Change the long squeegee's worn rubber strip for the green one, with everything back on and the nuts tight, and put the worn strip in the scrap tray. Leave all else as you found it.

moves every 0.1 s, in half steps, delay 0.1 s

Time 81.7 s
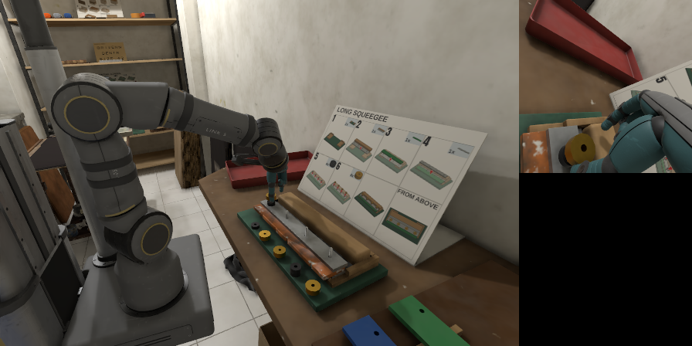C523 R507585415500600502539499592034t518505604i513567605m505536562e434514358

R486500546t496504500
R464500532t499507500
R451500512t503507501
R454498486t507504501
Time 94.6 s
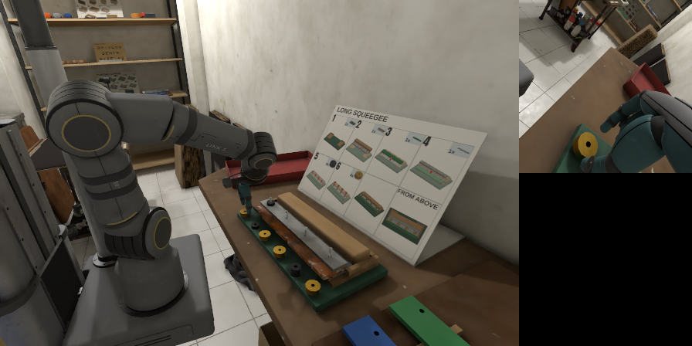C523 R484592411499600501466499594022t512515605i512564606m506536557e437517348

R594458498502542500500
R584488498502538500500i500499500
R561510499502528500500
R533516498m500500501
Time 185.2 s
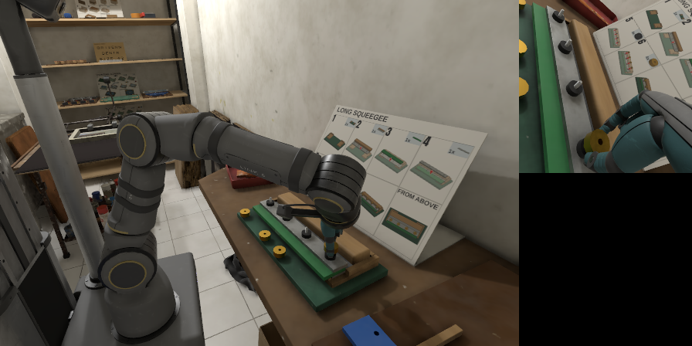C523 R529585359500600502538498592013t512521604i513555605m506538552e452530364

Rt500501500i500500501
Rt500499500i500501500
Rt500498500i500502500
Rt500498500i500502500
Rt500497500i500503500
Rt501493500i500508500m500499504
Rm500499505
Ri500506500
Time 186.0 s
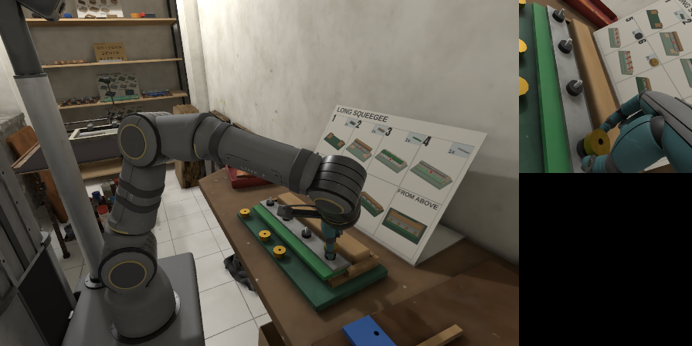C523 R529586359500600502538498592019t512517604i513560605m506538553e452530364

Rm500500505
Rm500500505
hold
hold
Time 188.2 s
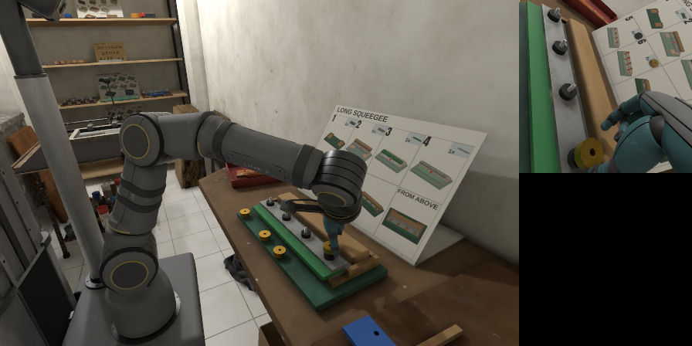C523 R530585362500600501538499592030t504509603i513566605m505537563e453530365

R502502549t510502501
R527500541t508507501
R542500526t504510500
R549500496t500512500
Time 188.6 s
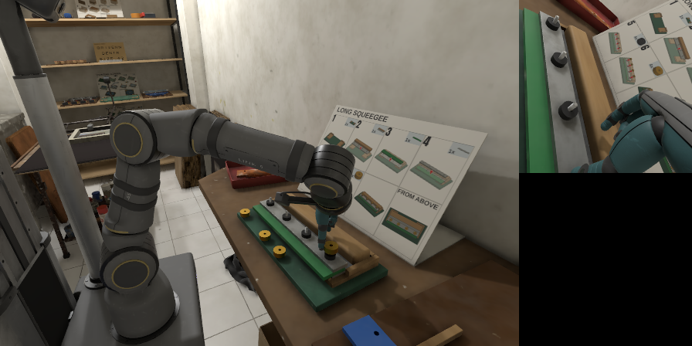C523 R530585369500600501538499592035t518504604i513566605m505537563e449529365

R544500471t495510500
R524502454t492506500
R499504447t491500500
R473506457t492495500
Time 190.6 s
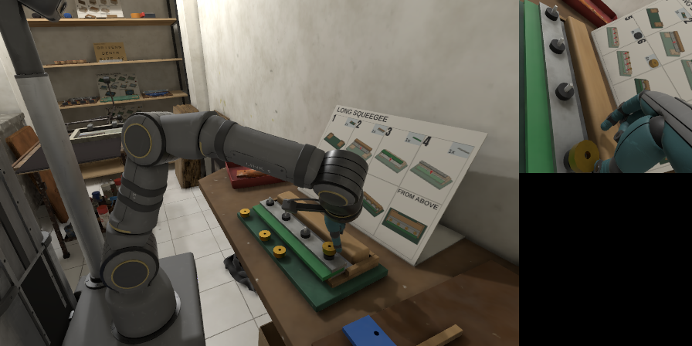C523 R531586363501600501538499592022t500517602i513566605m505537563e453530366

R492502547t518494502
R519500544t519504502
R542502530t513510501
R549502500t505512500
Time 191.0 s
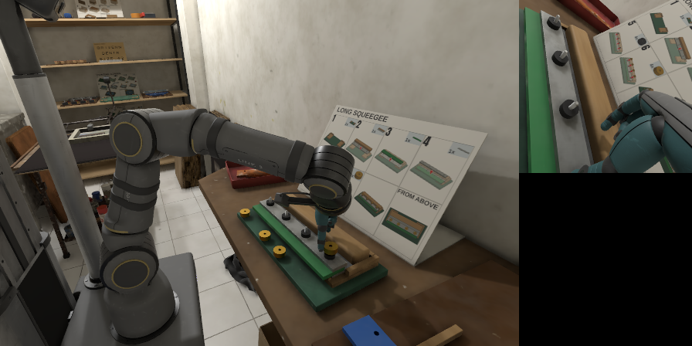C523 R529586368500600501538499592038t516500604i513566605m505537563e449529365

R543502475t499511500
R524502455t496508500
R501502445t493503500
R478502451t491495501
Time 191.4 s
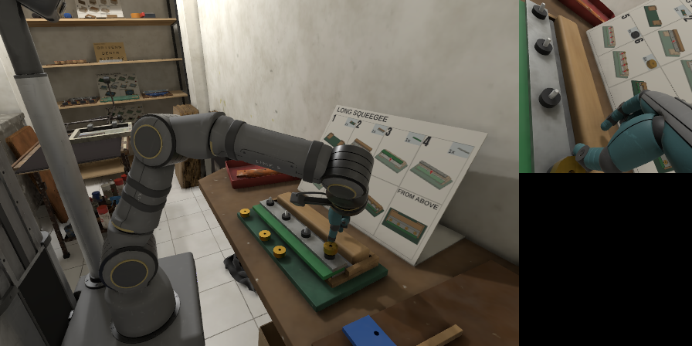C523 R535586367500600501538499592016t526522603i513566605m505537563e456531367

R459504466t490488502
R451504491t489481503
R452504506t492473504
R470506489t497467504
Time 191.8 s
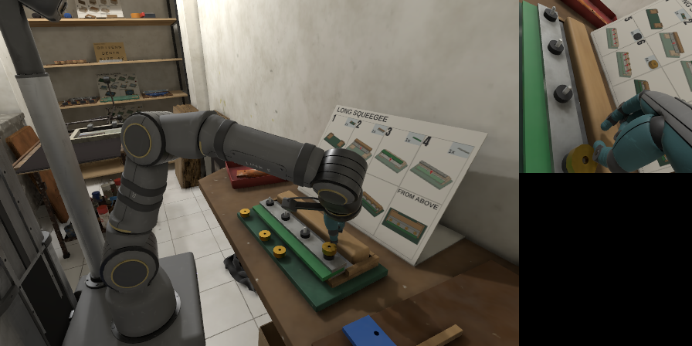C523 R531585364501600501538499592005t509534599i513566605m505537563e453530365

R488506463t503463504
R498508453t506460503
Rt506455502
Rt505450501
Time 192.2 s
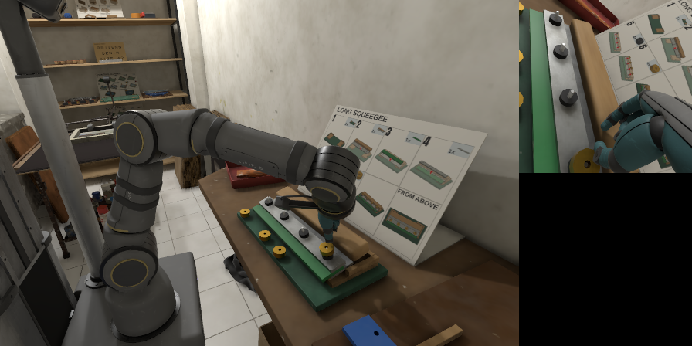C523 R529584363501600501537498593005t510534600i513566605m505537563e450529364

Rt506445499
R490518478t508447497
Rt507490498
Rt500520503
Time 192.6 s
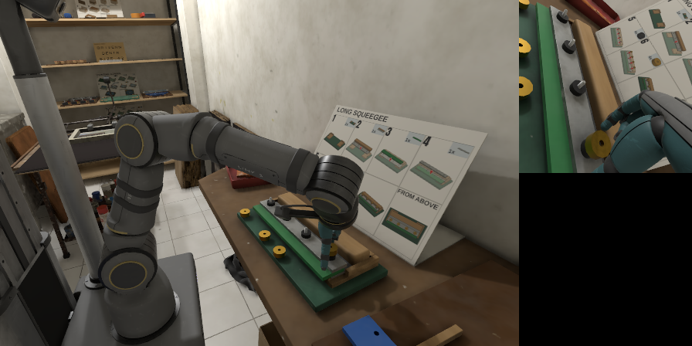C523 R528586359500600501538499592053t514486602i513566605m505537563e451529364

R502492498t498528504
R504484499t498522502
R504478499t499512500
R502478500
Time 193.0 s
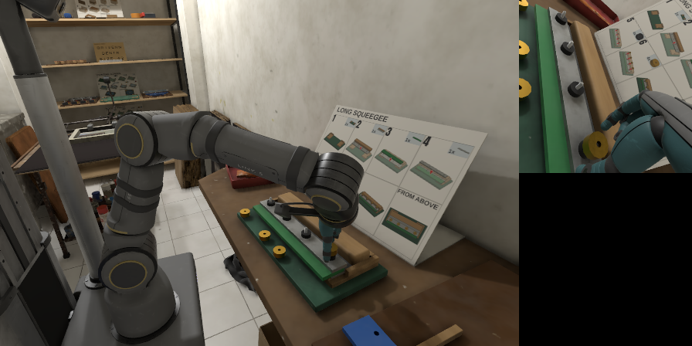C523 R528585359500600501538499592032t513507605i513566605m505537563e451529364

R502484502
hold
R502496500
hold
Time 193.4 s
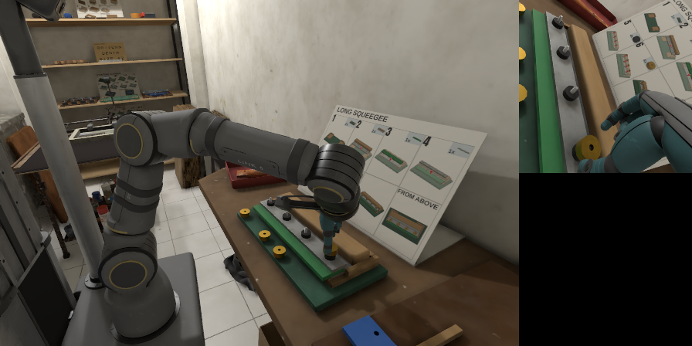C523 R529582359500600501538499592027t513512604i513566605m505537563e451529364

hold
R500500498
R499502496
R501508496
R501514496
R502520498
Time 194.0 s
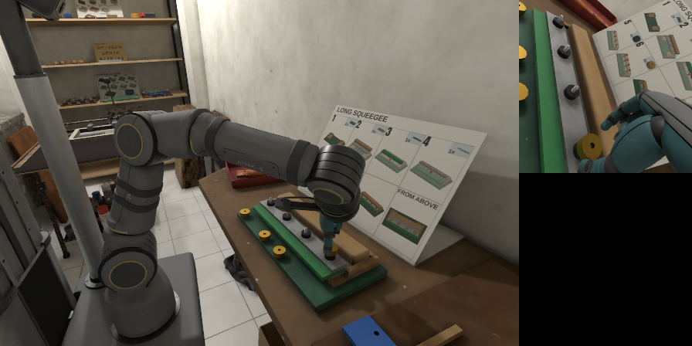C523 R528582359500600501538499592027t513512604i513566605m505537563e451529364

R502522500
R500518500
R500510500
hold
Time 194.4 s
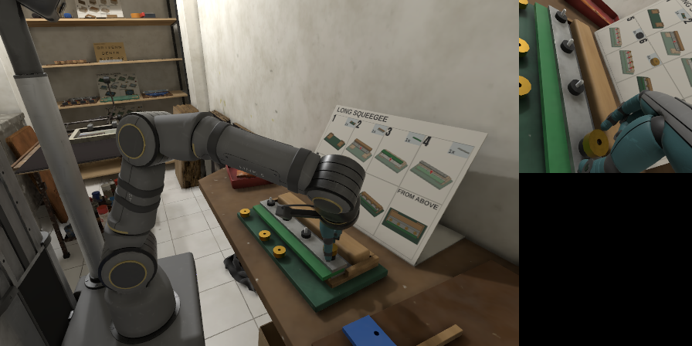C523 R529586359500600501538499592027t513512604i513566605m505537563e452530364

hold
R502500500500502500500t500501500i500497500
R502500500500498500500t500503500i500495500
R502498500500460500500
R502498500500416500500t500504500i500495500
R502500500500386500500t500504500i500496500e603556504
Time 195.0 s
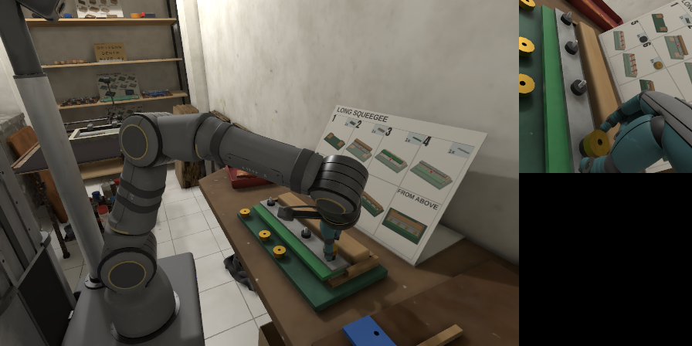C523 R529586359500600501534499594023t513514604i513562605m505537563e453530364

R502502498502384502500t500504500i500495500
R500502500502416502500t500504500i500495500
R500502500502454502500t500504500i500495500
R498500500t500504500i499500500
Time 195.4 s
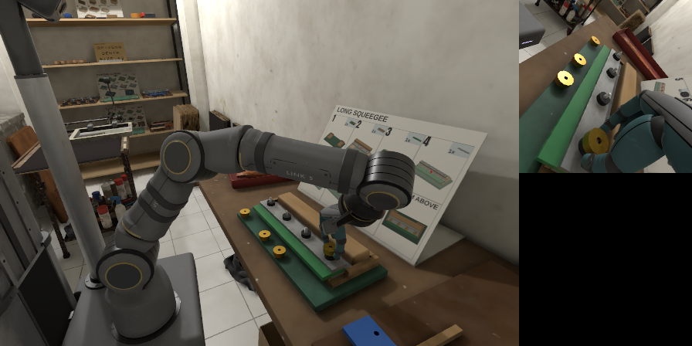C523 R529586358499600501474499597016t513518604i513558605m505537563e468539364

R498500498500500500500t500504500
R500500498500528500500t500505499i501493498m500500499
R500498500500556500500t501514496i503482495m500500497
R500498500500578500500t502522493i504475491
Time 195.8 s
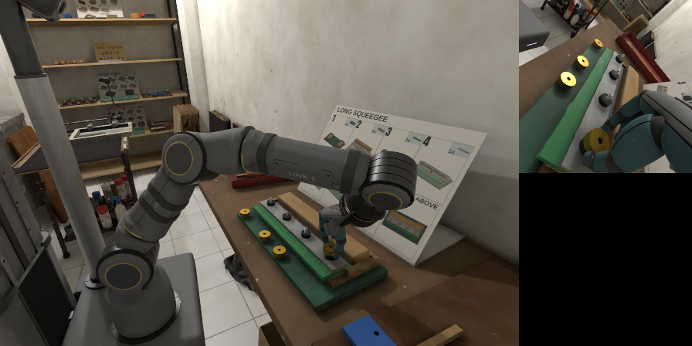C523 R529586358499600501474499597013t513521605i513557605m505537562e469539364

R500498498500586500500t502518494i503480493m500500497
R500498498500590500500t503515496i502484495m500500497
R500498500500590500500t503514497i502486496
R500498500500590500500t503511497i501488496m500500497
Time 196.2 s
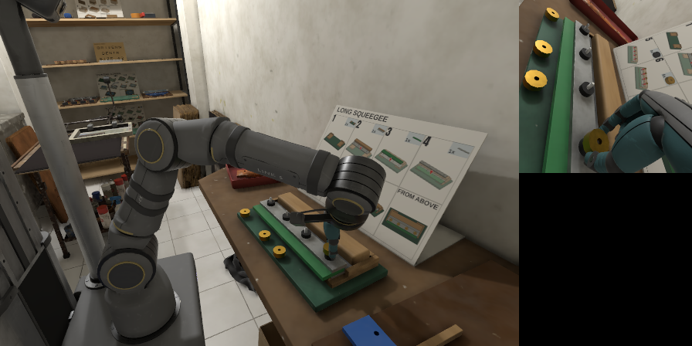C523 R529586358499600501523499597012t512522604i514555605m505537558e459533365

R500498500500590500500t503514496i501485495
R500500500500590498500t504518495i502483494m500500498
R498500500500588498500t504520494i502481493m500500498
R498500500500588500500t505523492i504479491m500500498
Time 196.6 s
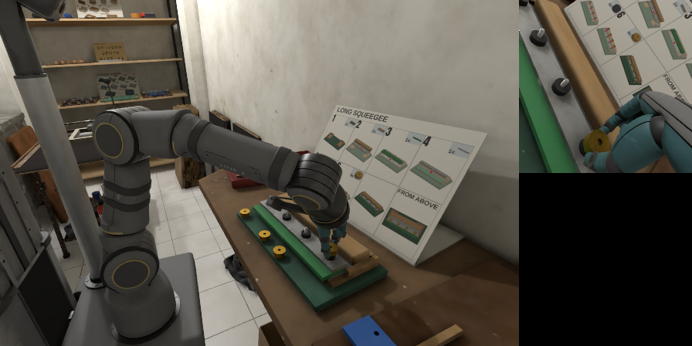C523 R529586359500600501568499573012t512521604i513554605m505537556e444527362

R500500500500588500500t505525491i504476490m500500498
R500500502500590500500t505525490i504475489m500501498
R499498504498590498500i500474488
R499498504498590498500t508524491
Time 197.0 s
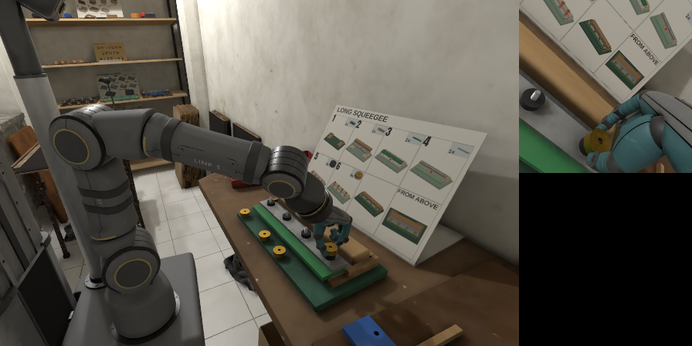C523 R529586360500600502595499530010t509523604i516555605m505538553e431526357

R502498502498588498500
R502498502498588500500
R502498502498590500500t508525490i503475489
R502498502498590500500
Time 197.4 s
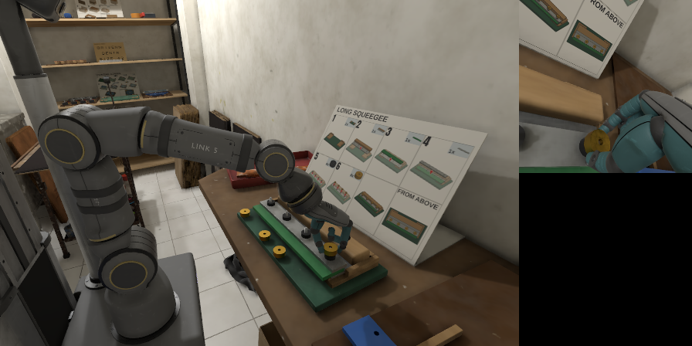C523 R530586360501600501598499480011t510523604i514555605m505538553e427526358

R502498500498592500500
R502498502498590500500t509525491
R502498502498590500500
R502498502498590500500
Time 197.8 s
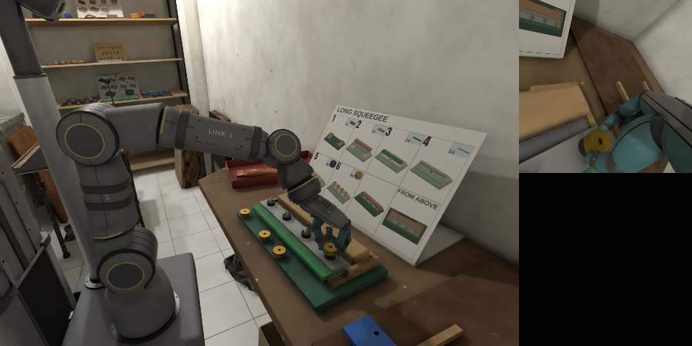C523 R530586360502600500576499435011t511523604i515555605m505538553e431526361

R502498502498592500500
R502498502500592502500
R502500502500586502500
R504500503500562502500
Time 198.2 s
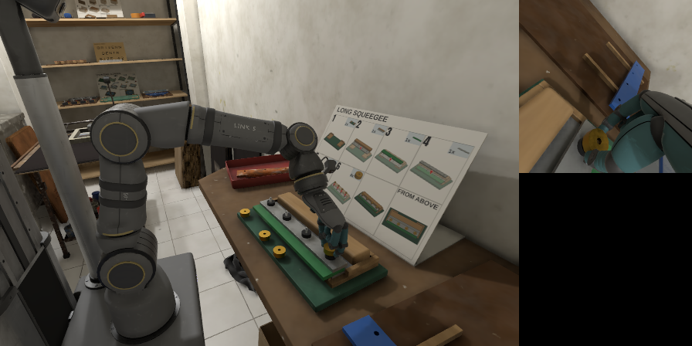C523 R531586359502600500533499406011t513522604i515555605m505538553e441527365

hold
Rt508525490
hold
hold
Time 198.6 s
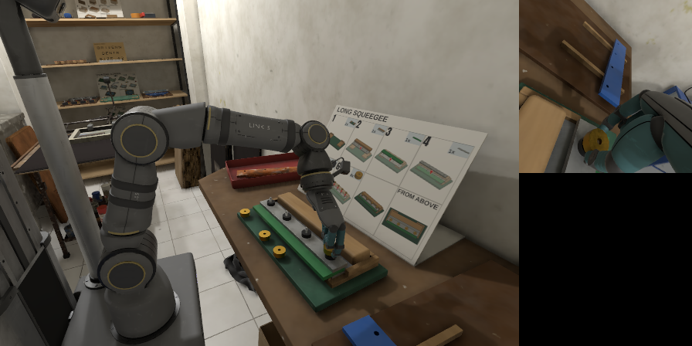C523 R531586359501600499513499401011t512523604i515555605m505538553e448528367

R502500500500500500500
hold
hold
hold
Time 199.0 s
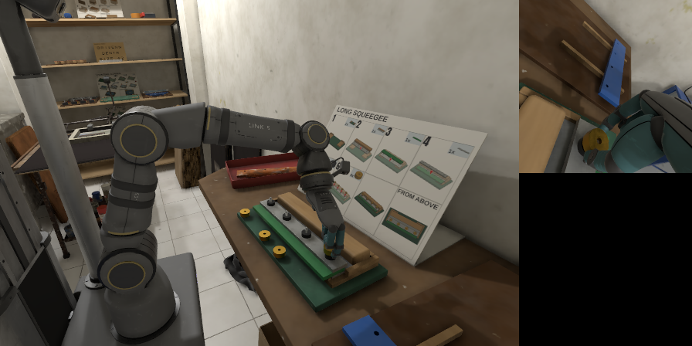C523 R531586359502600499513499401011t513522604i515555605m505538553e448528367

R504500501500502502500t507522492i501478491
R506498503500504502500t503509498i500490497
Rt499500500i501500500
Rt499499500i502501500
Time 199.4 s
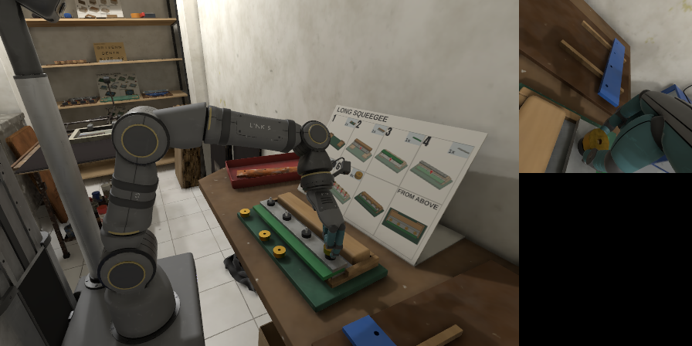C523 R531586359501600499512499401012t514522604i513555605m505538553e448529367

Rt500498500i502501500
Rt500498500i501501500
Rt501495500i501503500
R502500500500498500500t500491500i499510500m500499504
